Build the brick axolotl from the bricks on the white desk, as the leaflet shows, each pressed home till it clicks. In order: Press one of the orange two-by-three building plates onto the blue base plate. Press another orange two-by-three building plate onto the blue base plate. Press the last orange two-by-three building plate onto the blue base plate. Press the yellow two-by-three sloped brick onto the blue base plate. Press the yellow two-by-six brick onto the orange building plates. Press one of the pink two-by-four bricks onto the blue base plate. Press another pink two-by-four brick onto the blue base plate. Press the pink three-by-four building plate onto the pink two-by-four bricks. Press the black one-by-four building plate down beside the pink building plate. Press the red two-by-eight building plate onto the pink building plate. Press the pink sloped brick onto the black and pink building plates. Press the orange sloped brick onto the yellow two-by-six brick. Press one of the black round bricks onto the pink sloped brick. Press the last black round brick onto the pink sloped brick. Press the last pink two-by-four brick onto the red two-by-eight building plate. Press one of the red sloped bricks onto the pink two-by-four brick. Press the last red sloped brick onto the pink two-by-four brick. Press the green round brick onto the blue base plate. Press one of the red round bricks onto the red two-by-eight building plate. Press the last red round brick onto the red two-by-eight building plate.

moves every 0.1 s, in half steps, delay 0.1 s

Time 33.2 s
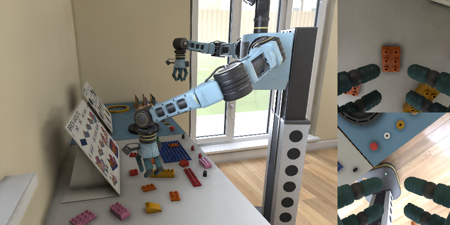C516 R520551627501600499540501592022t519481609i519519609m481520609r481480609e587509665 L484613452500600500456500590028t519522609i519478609m481478609r481522609e551526431

R508472537
R504486518
hold
hold
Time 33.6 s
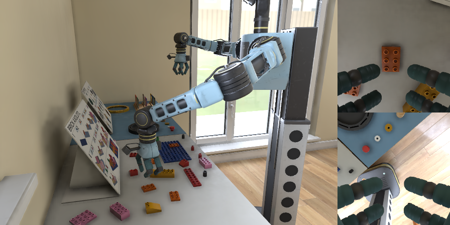C516 R521547634502600499542500591022t519481609i519519609m481520609r481480609e588509665 L484613452500600500456500590028t519522609i519478609m481478609r481522609e551526431

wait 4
R502498498
hold
hold
hold
L502514498500502500500
